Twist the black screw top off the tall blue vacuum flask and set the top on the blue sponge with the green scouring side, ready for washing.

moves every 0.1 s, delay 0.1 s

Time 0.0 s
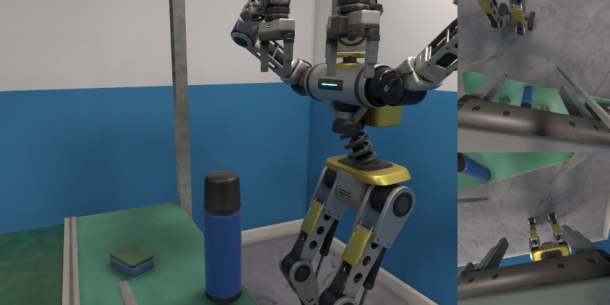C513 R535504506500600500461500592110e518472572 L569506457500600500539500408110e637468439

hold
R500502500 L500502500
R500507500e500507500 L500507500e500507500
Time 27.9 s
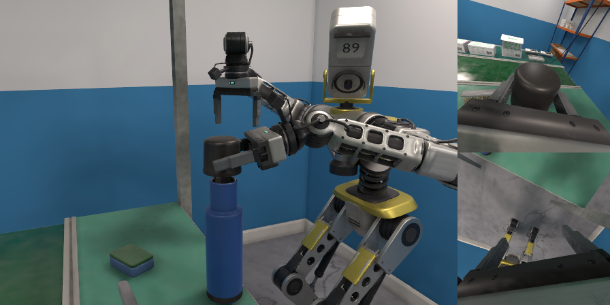C513 R509541506500600500414500550110e515511574 L494543420405524483482500598072e616547420

hold
hold
L486498509500497500500
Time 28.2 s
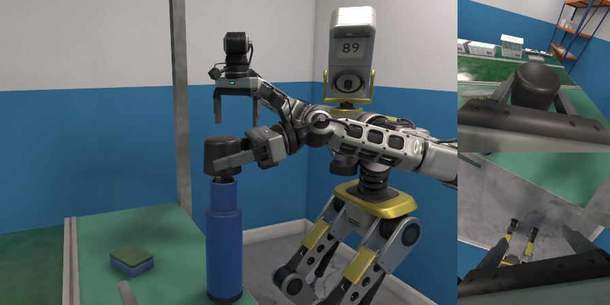C513 R509541506500600500414500550110e515511574 L494543420405524482482500598072e616547420

L471496519500494500500
L460494527500492500500
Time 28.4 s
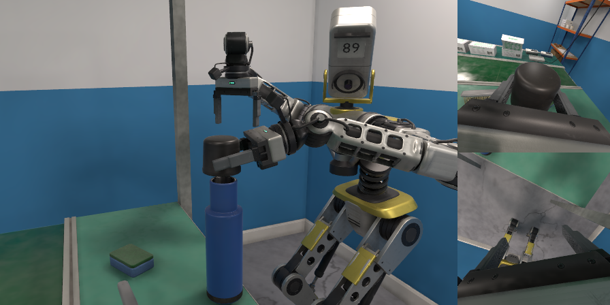C513 R509541506500600500414500550110e515511574 L494543420405524482481500598072e613547420

L458494528500492501500
L456500528500492501500e446497517
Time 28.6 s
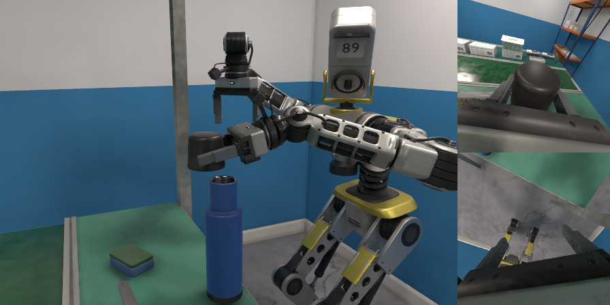C513 R508541506500600500414500550110e515511574 L484542427406525476475500597072e602547421

L456509527500492500500e448500521
L460520524500493500500e453505523
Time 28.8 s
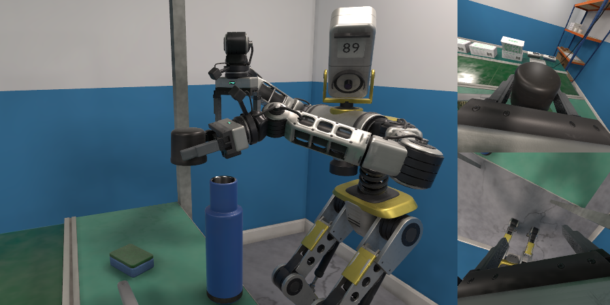C513 R509541506500600500414500550110e515511574 L474542433408524470469500595072e591546425

L464532521500494500500
L469540516500495500500
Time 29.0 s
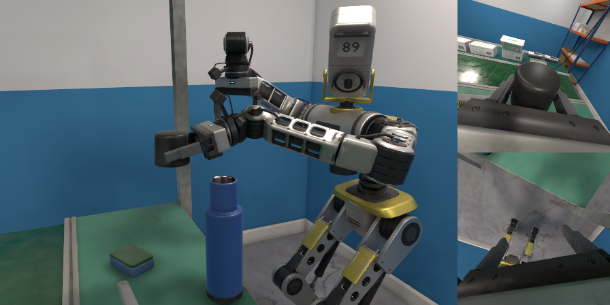C513 R508541507500600500414500550110e515511574 L465545438409524465464500593072e580547430

L473545513499496500500
L476547511499497500500
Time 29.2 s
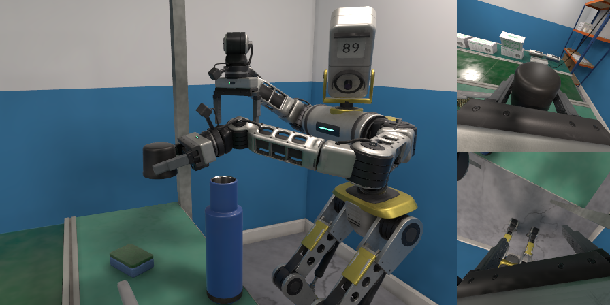C513 R508541506500600500414500550110e515511574 L458553442411524462461500592072e573551435

L476548511500497500500
L478545510500497500500
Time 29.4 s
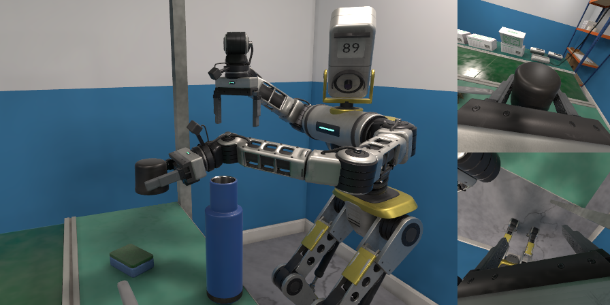C513 R509541506500600500414500550110e515511574 L453564444412524459458500591072e568556439

L481540509500497500500
L484534507500498500500
